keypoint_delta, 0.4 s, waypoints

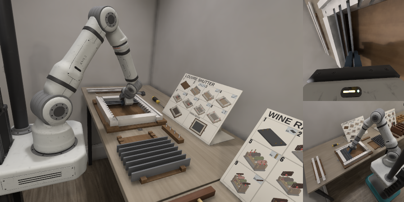R -152 403 1091, -36 71 61, 31 71 -63, 5. Base. Camera 445, 3 32 95, 100 -9 0

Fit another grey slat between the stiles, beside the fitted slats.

R499500499496493508503508494 B500500500
